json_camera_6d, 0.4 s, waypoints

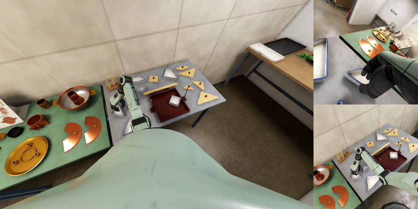R -307 28 883, 0 54 84, -85 45 -29, 24, tips 19 35 149, 31 78 150, 8 78 150, -13 48 79. Base. Camera 1646, 0 -54 -84
{"arm": {"position": [-0.307, 0.028, 0.883], "rotation": [0.533, 0.714, -0.454, -0.846, 0.449, -0.287], "gripper": 0.024, "thumb": [0.019, 0.035, 0.149], "index": [0.031, 0.078, 0.150], "middle": [0.008, 0.078, 0.150], "ring": [-0.013, 0.048, 0.079]}, "base": [0.000, 0.000, 0.000]}

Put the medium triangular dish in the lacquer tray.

{"arm": {"position": [-0.309, 0.050, 0.914], "rotation": [0.532, 0.715, -0.454, -0.847, 0.449, -0.287], "gripper": 0.024, "thumb": [0.020, 0.035, 0.149], "index": [0.031, 0.078, 0.150], "middle": [0.008, 0.078, 0.150], "ring": [-0.013, 0.048, 0.079]}, "base": [0.000, 0.000, 0.000]}
